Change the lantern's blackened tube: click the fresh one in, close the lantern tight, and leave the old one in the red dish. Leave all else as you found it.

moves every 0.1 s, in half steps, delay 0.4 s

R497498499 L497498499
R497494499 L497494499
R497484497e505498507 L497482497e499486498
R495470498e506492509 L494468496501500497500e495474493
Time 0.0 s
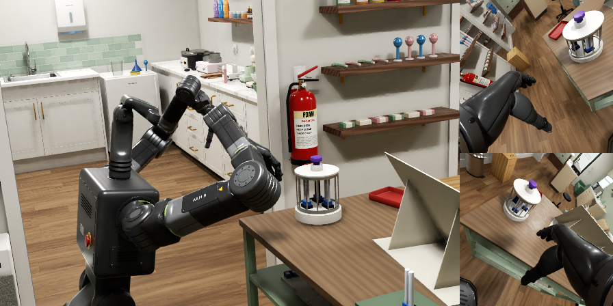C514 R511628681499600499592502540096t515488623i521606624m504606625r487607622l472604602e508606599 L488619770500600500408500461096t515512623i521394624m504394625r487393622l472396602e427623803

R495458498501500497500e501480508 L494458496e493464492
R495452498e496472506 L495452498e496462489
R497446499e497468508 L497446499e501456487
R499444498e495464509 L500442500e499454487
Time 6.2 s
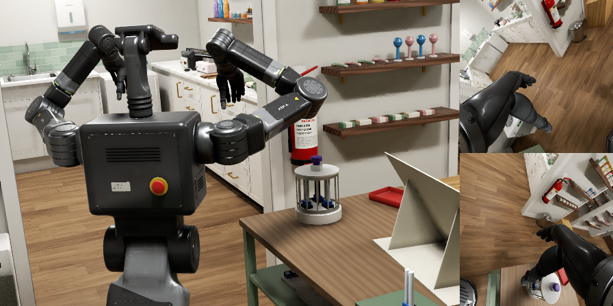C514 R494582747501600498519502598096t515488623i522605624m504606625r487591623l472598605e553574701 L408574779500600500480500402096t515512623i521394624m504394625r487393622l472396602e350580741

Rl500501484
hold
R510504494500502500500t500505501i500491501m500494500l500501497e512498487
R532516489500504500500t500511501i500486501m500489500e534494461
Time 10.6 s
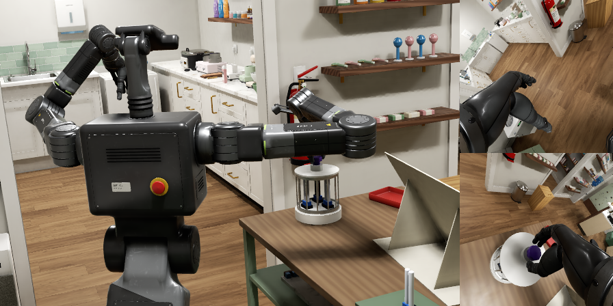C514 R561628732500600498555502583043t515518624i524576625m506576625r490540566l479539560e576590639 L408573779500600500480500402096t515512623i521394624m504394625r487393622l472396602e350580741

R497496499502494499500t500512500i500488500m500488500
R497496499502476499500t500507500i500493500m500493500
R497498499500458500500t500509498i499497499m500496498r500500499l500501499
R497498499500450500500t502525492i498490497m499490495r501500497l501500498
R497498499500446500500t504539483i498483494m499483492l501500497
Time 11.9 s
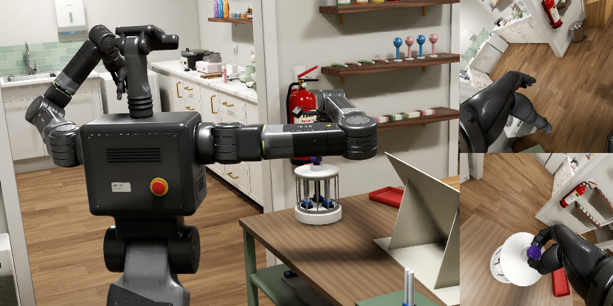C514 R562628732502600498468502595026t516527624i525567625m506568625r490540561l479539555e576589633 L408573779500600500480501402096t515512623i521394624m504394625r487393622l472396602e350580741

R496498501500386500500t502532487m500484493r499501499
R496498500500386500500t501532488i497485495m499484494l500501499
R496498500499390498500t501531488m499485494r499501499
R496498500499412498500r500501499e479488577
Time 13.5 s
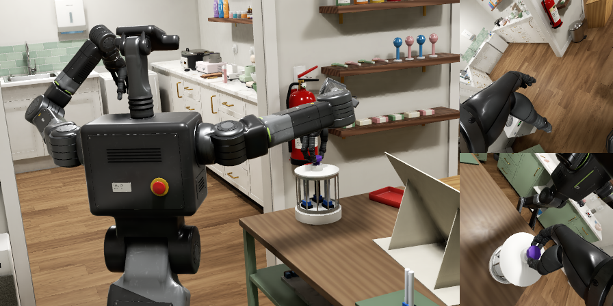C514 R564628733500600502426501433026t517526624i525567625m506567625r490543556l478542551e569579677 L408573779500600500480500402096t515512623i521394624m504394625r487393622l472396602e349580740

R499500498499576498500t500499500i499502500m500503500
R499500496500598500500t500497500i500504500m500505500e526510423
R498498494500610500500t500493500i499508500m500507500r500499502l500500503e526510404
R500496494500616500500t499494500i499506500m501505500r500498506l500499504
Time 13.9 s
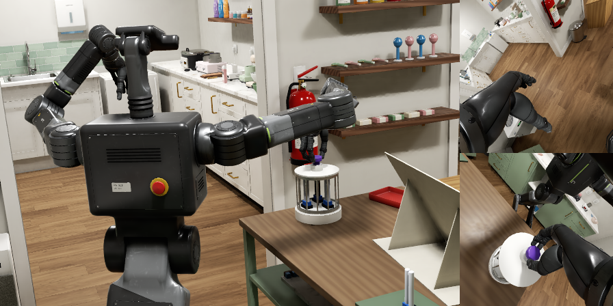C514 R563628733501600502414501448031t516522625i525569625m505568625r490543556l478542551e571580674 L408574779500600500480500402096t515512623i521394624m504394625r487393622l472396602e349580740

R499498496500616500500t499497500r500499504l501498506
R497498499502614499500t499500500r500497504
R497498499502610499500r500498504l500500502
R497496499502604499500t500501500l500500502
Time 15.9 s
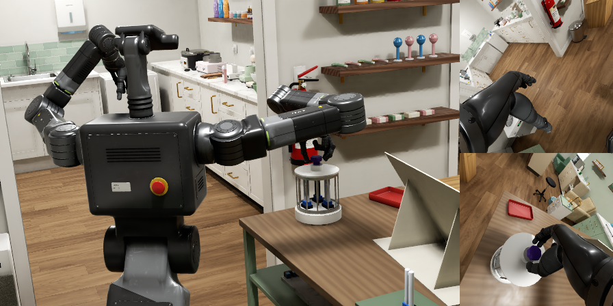C514 R561628734498600500600502496044t515517625i524576625m506576625r490540566l478540559e574579662 L408573779500600500480500402096t515512623i521394624m504394625r487393622l472396602e349580740

R497494499500544500500e485484523
R499498498
hold
hold
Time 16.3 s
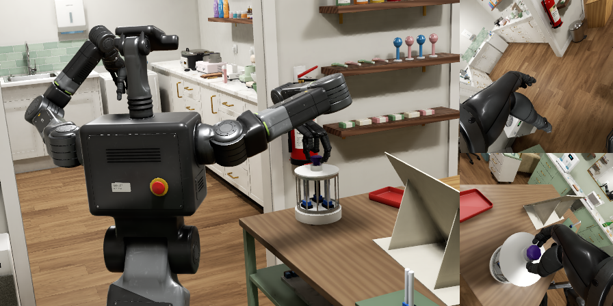C514 R562628734498600501565502424044t515517625i524576625m506576625r490540566l478540559e567568678 L408574779500600500480500402096t515512623i521394624m504394625r487393622l472396602e349580740

hold
R497496499500498500500t500503500i500497500m500497500
R497498499500494500500t500509500i500491500m500492500
R499498498500476500500t500512500i500488500m500488500
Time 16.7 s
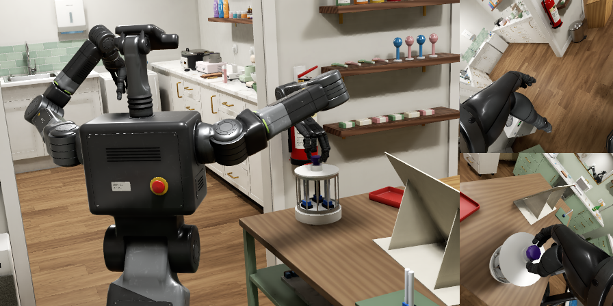C514 R562628734498600501556502417044t515517625i524576625m506576625r490540566l478540559e565566680 L408573779500600500480500402096t515512623i521394624m504394625r487393622l472396602e349580740

R499498498500460500500t500502500i500498500m500498500
R497496497500462500500t501510497i499495498m500496498r500500499
R497498499500468500500t502527491i498488496m499489495r500500497l501500498
R497498499500442500500t504539483i498480493m499482492e512496470
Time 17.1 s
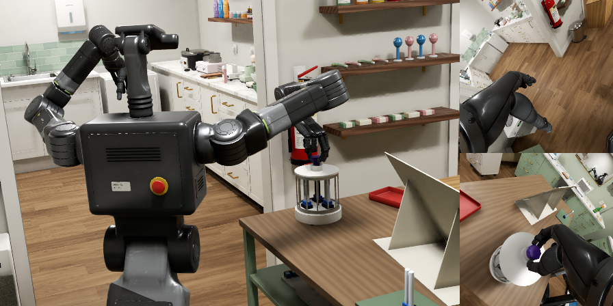C514 R562628734498600501563501422030t515524625i524570626m506569626r490540566l478540559e566566679 L408574779500600500480500402096t515512623i521394624m504394625r487393622l472396602e349580740

R499496498500408500500t503537484r500500497l501500497e521500444
R499496498502392499500t503538483i498478493m500481492r500500497e530514424
R499496498502388499500i497478493l500500498e533532410
R499496498500388500500r500500497l500500498e534558401
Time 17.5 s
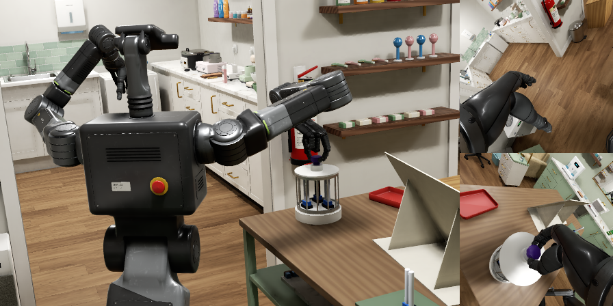C514 R562628734498600500580502440027t516526624i523569625m506568625r490540564l479540558e567566677 L408573779500600500480500402096t515512623i521394624m504394625r487393622l472396602e349580740

R498498501500388500500e530580396
R498498501500388500500i497479493r500501497l500501498e519580396
R497496499500388500500t505537484i497480494l500501498
R497498499500394500500t505536485i497481494m500482493r500501498l500501498
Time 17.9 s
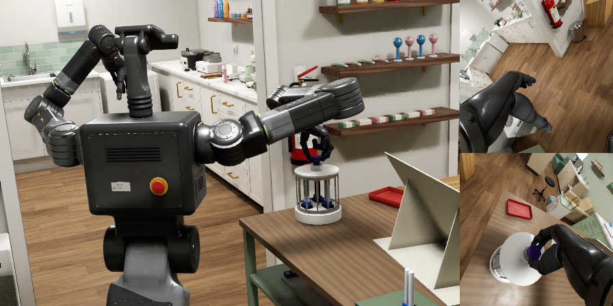C514 R561628733499600499599502515026t515527624i524568625m506568625r490540561l479540555e572569662 L408573779500600500480500402096t515512623i521394624m504394625r487393622l472396602e349580740

R497498499502398499500t505534485m500483493r500501498l500501498
R496498500502400499500t505534486
R496498500500404500500t505533486i498482494r499501499
R496498500500406500500t505533487m500484494r499502500
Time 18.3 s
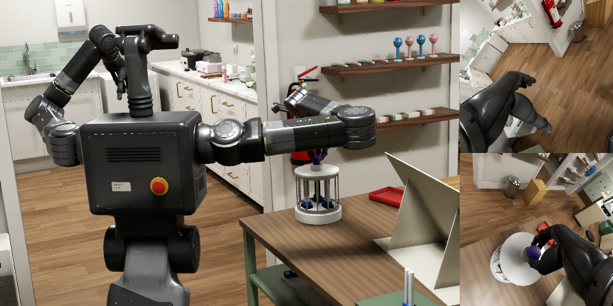C514 R561628732500600497557502582026t514527624i524568625m506568625r490541558l478541552e576585641 L408573779500600500480500402096t515512623i521394624m504394625r487393622l472396602e349580740

R496498500500406500500
R496498500500404500500
R495498498500400500500
R495498498500394500500t504532487m499485494r500500499
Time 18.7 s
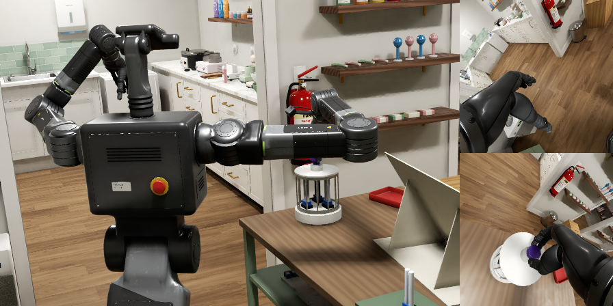C514 R562628732501600498488502599026t514527624i524568625m506568625r490542556l478542551e576590632 L408573779500600500480500402096t515512623i521394624m504394625r487393622l472396602e349580740

R495498498500390500500i497483495e495458592
R495498498500388500500e489460603
R495498498500386500500t505532488e480468609
R495498498498386501500e473476607
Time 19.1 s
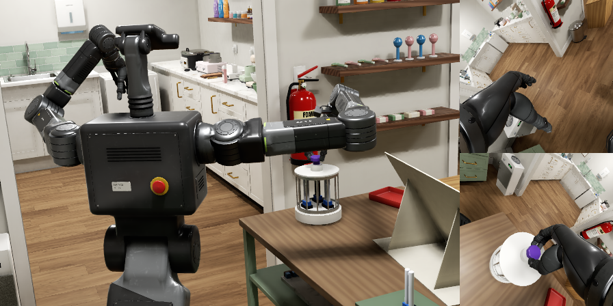C514 R563628732502600500426502568026t515527624i525568625m506568625r490543556l478542551e576586640 L408573779500600500480500402096t515512623i521394624m504394625r487393622l472396602e349580740

R494498496497384499500e469478600
R496498495499390498500e468478583
R496498495499424498500t503531488m500487495
hold
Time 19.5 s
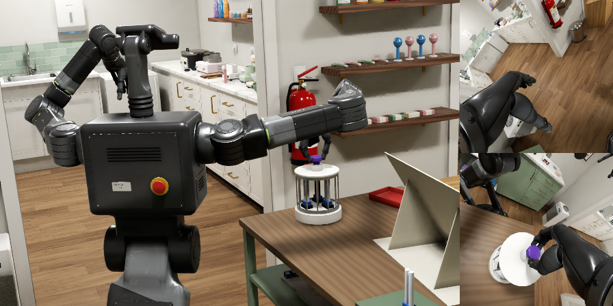C514 R563628733501600502402501481026t516526624i524568625m506567625r490543556l478542551e573577666 L408574779500600500480500402096t515512623i521394624m504394625r487393622l472396602e349580740

R498498494497494499500
hold
R499498496499500498500t501531488i497484495m500489495
Rt500527491i498486496m500490496
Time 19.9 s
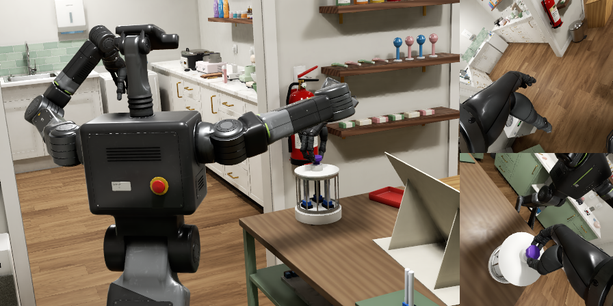C514 R563628733500600502425501433026t517526624i524568625m506566624r490543556l478542551e569574677 L408574779500600500480500402096t515512623i521394624m504394625r487393622l472396602e349580740

R498498494499502498500t500511498i499494499m500496499
R498498494499508498500t501500500i501500500m499500500
R499500496499528498500t501499500i500501500m500501500
R499500496500550500500t501499500i500502500m500502500
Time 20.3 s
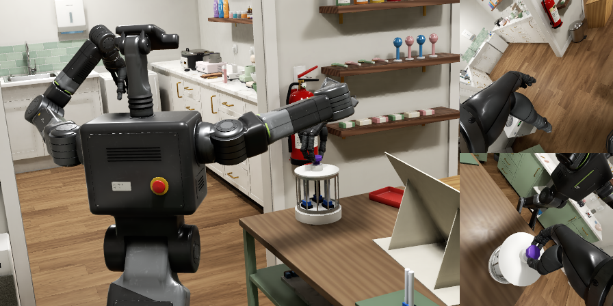C514 R563628733500600502426501433026t517526624i524568625m506566625r490543556l478542551e568574678 L408573779500600500480500402096t515512623i521394624m504394625r487393622l472396602e349580740

R500500496500576500500t501499500i500503500m500502500e521508444
R500498496500598500500t501497499i500505500m500504500r500500501e527510421
R499496496502612499500t500493499i500507500m500508500r500499502l500499501e528518403 Le505504502
R499496496502614499500t499495500i499505500m501507500r500498506l501498505e523526394
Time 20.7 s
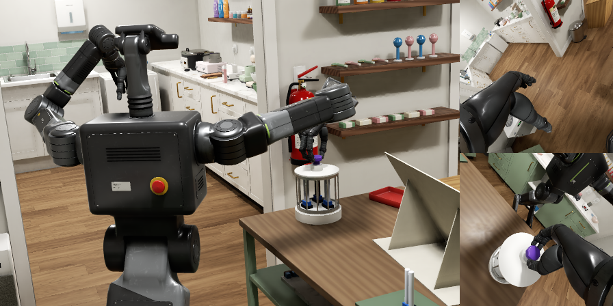C514 R563628733501600501417501444030t516523625i525569625m506567625r490543556l478542551e569575676 L408574779500600500480500402096t515512623i521394624m504394625r487393622l472396602e349580740

R497498499500614500500r500499504l500498504e517536395
R497496499502614499500t499500500r500497504l501498504e510542399
R497494499502610499500t499501500r500498504l500499504
R496496500503602501500
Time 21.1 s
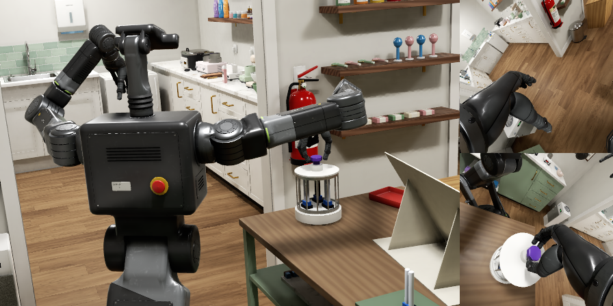C514 R563628732502600500403502522044t517516624i524576626m506575625r490542558l478540553e575579655 L408574779500600500480500402096t515512623i521394624m504394625r487393622l472396602e350580741

R496496501502598499500l500501503
R498496501502598499500r500501501
R497496499502596499500r500501501
R497496499502594499500r500501501
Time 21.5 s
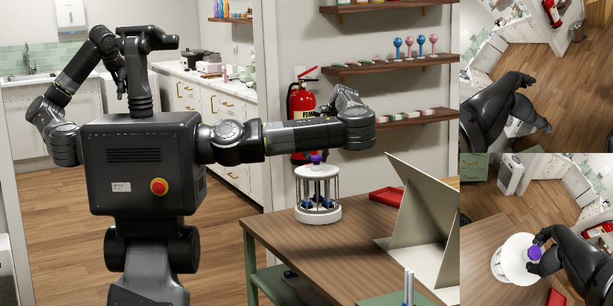C514 R562628731502600498440503580045t516517624i524576626m506576625r490539564l478538558e576585641 L408573779500600500480500402096t515512623i521394624m504394625r487393622l472396602e350580741

R496496501500594500500
R496498501500598500500
R498498501500604500500e502452566
R498498501499610498500e498438589
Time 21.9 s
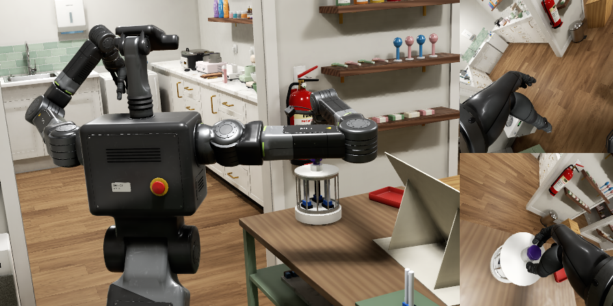C514 R562628732501600498515502599044t515517624i524576626m506576625r490540565l478539560e576591633 L408573779500600500480500402096t515512623i521394624m504394625r487393622l472396602e350580741

R498498501499612498500e490434605
R498500501497614499500e481440611
R498496501497614499500e475448611
R499496498497614499500e469462602
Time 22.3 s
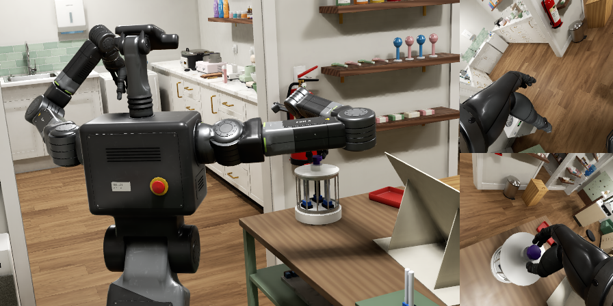C514 R561628732499600499572502569044t515517624i524576626m506576625r490540566l478539560e576586640 L408573779500600501480501402096t515512623i521394624m504394625r487393622l472396602e350580740

R499498498498614501500e467472590
R499500496496614501500e464474579
R497496497496616501500e463468569
R497496497498584501500e472474543
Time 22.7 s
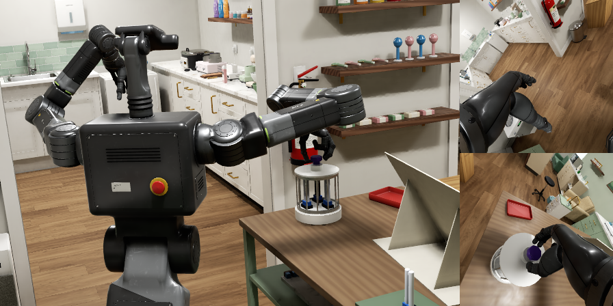C514 R561628734498600501600502494044t515517624i524576626m507576625r490540566l478539560e573574662 L408573779500600500480500402096t515512623i521394624m504394625r487393622l472396602e350580741

R497496499499538498500
R499496496500510500500
hold
Ri500499500
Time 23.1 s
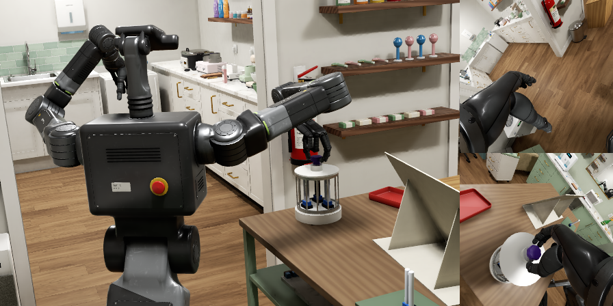C514 R562628734498600500563502423044t515517624i524576626m506576625r490540566l478539560e566567678 L408574779500600500480500402096t515512623i521394624m504394625r487393622l472396602e350580741

R499500498500498500500t500506500i500493500m500494500
R498500501500496500500t500512500i500488500m500489500
R497498499500484500500t500512500i500488500m500489500
R497496499500464500500t500506500i500499500m500495500
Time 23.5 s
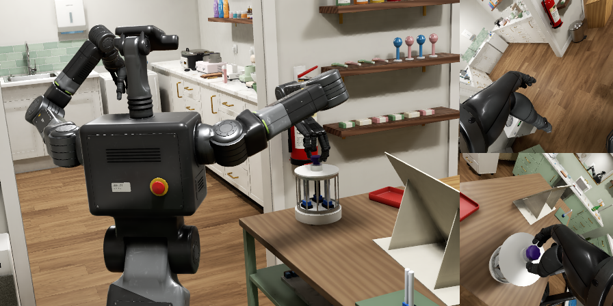C514 R562628734498600501556502417044t515517624i524576626m506576625r490540566l478539560e565566680 L408573779500600500480500402096t515512623i521394624m504394625r487393622l472396602e350580740

R497498499502460499500t500508498i499494498m500496498
R497498499502468499500t501524492i498486495m499489495r500500498l501500498
R497498499500454500500t503534486i497480493m499484493r500500497
R499498498500420500500t502528490i498484495m499487495r500500497l501500497e518498454
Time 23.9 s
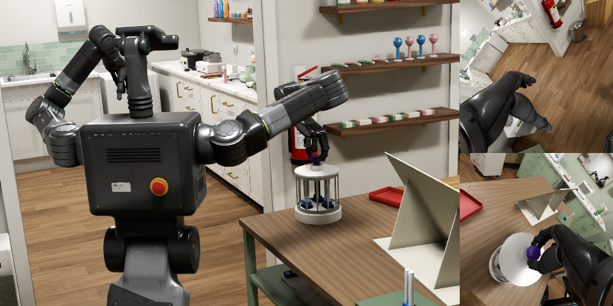C514 R562628734498600500563501422029t516524625i524569626m507569626r490540566l478539560e565566680 L408574779500600500480500402096t515512623i521394624m504394625r487393622l472396602e350580741

R499496498500396500500m500487495r500500497e529506431
R499496498500388500500t503529489i498482495m500486495r500500497l500500498e533522414
R497498499500388500500t503533486i497480493m500484493r500500497l500500498e535548404
R496498500502388499500t504537484i497479493m500483493r500500497l500500498e532576397
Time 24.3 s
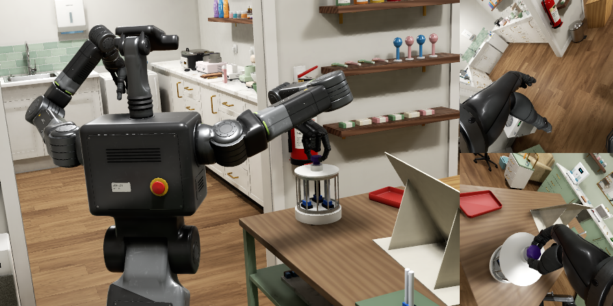C514 R562628734498600500586502448027t516526624i523568625m506568625r490540563l479540558e567566676 L408574779500600500480500402096t515512623i521394624m504394625r487393622l472396602e350580741

R497498499500388500500t504537483i497478492m500482492r500501497l500501498
R497498499500388500500l500501498
R497498499500390500500t504536484r500501498l500501498
R497498499500396500500t504535485i498479493m500483493r500501498l500501498
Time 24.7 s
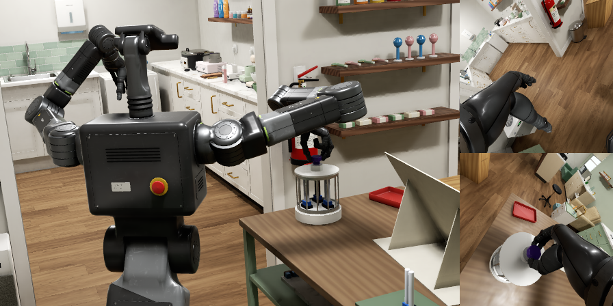C514 R561628733499600498596502527026t515527624i523568625m505568625r490540560l479540555e573571659 L408573779500600500480500402096t515512623i521394624m504394625r487393622l472396602e350580740

R497498499501400502500t503534486i498480493m500484493
R496498500501404502500t503533487i498481494r500501499l500501499
R496498500500406500500t503532487m500485494r499502499
R496498500500406500500t504531488i497482494
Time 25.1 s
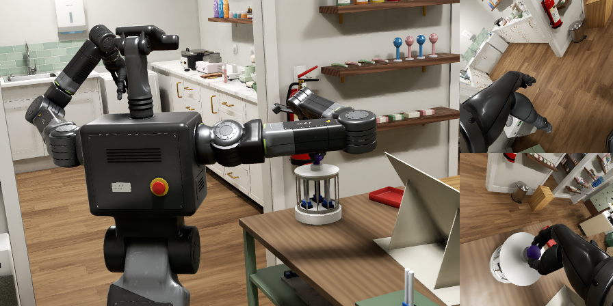C514 R561628732500600498547502588026t515527624i523568625m506568625r490541557l478541552e576587638 L408573779500600500480500402096t515512623i521394624m504394625r487393622l472396602e350580741

R496498500500404500500
R497498499500402500500t504530488m499486494
R496498500500398500500
R495498498500392500500
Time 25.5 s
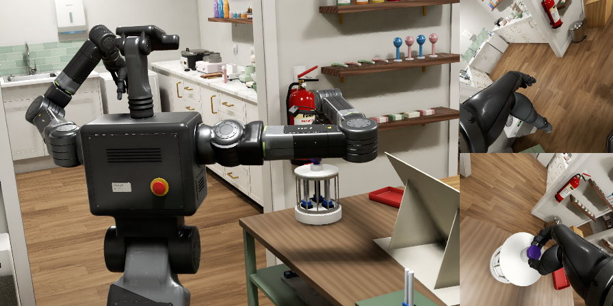C514 R562628732501600498470502595026t514526624i525567625m506568625r490543555l478542551e576590634 L408573779500600500480500402096t515512623i521394624m504394625r487393622l472396602e350580740

R497498497500390500500t504533487e491460596
R497498499500386500500t504534486i497481494m500485494e483462605
R497498499500386500500e476470604
R497498497500386500500e471478600
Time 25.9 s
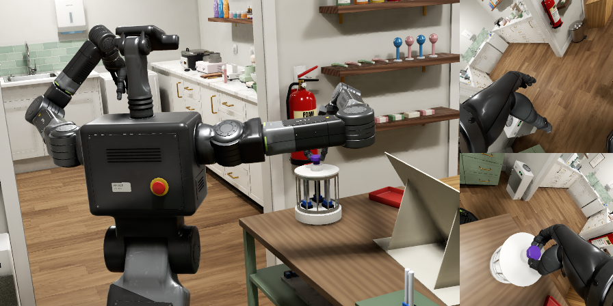C514 R563628732502600500413502550026t515526624i524567625m506567624r489543555l478542551e576583648 L408573779500600500480500402096t515512623i521394624m504394625r487393622l472396602e350580740

R497498497500386500500e467478590
R497498497499408498500e472484565
R497498497499450498500
hold
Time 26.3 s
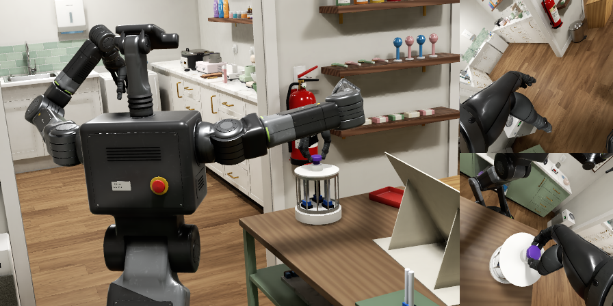C514 R563628732501600501402501479026t515526624i523567625m506567624r489543555l478542551e574578664 L408573779500600500480501402096t515512623i521394624m504394625r487393622l472396602e349580740

hold
Rm500487495
R497498497499502498500t501520494i499489497m500493497
R497498497499506498500t500502500i500499500m500499500
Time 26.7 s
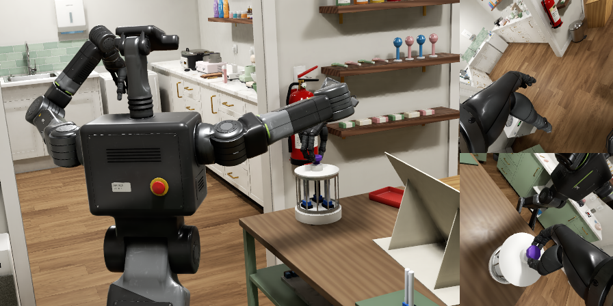C514 R563628733500600502426501433026t516526624i523567625m506566624r489543555l478542551e569574678 L408574779500600500480500402096t515512623i521394624m504394625r487393622l472396602e350580741

R499498496499518498500t500499500i500501500m500501500
R499498498502540499500t500499500i499502500m500502500
R499500498502566499500t501499500i499502500m500502500
R499498496500592500500t501499500i500502500m500502500e526508430
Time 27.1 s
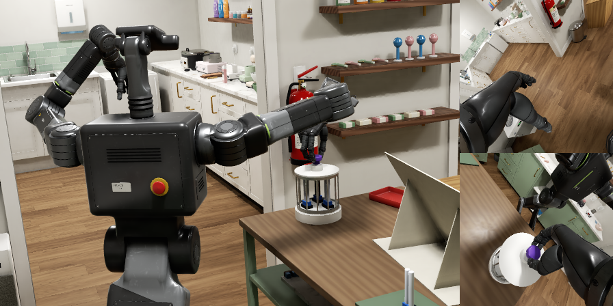C514 R563628733500600501426501433027t516525624i524567625m506567624r489543555l478542551e568574678 L408573779500600500480500402096t515512623i521394624m504394625r487393622l472396602e350580740

R500498496500608500500t501493500i500507500m500508501r500499502l500499501e529510409
R499496496502612499500t500493500r500498506l501498505
R497498497502614499500t500496500i500504500m501504500r500499504l500499503
R497498499502616499500m501501500r500499507l501499505
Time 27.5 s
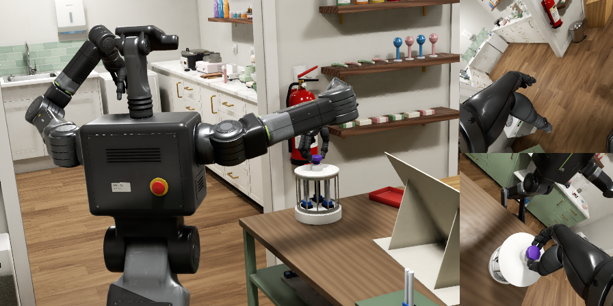C514 R563628733501600501407501464032t515522624i523570626m506569625r489543555l478542551e571576673 L408574779500600500480500402096t515512623i521394624m504394625r487393622l472396602e350580741

R497496499502612499500t500501500l501499504
R497496499502604499500r500499504
R496496500503600501500
R496496500503598501500r500500501l500500501
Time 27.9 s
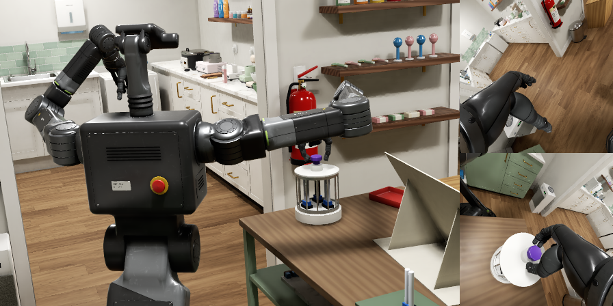C514 R563628732502600499410502544045t515516624i523576626m506576625r490541560l478541555e576580652 L408573779500600500480500402096t515512623i521394624m504394625r487393622l472396602e349580740

R496496500502594499500e497522475
R496496501500594500500
R498496501500594500500
R498496501500598500500
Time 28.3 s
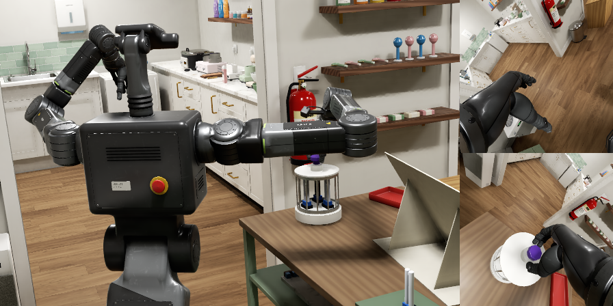C514 R562628732501600498466502594044t516517624i523576626m507576625r490540565l479539559e576588635 L408573779500600500480500402096t515512623i521394624m504394625r487393622l472396602e349580740

R498498501499602498500e505458556 Le499500498
R496498501499606498500e501440579
R498496501499610498500e493434597
R500500500497614499500e486438607
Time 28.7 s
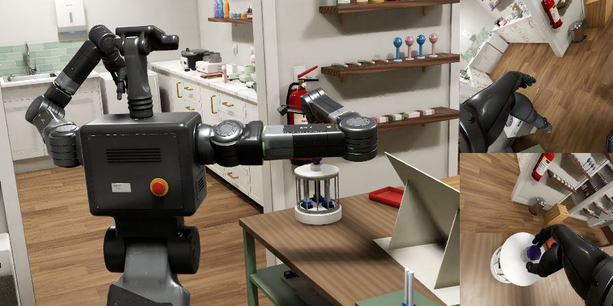C514 R561628732499600498543502590044t516517624i523576626m507576625r490541566l479539559e576589635 L408573779500600500480500402096t515512623i521394624m504394625r487393622l472396602e350580741

R499498498497616499500e477444610
R497496499497614499500e471456606
R497498499497614499500e469472596
R497498497498614501500e466470582
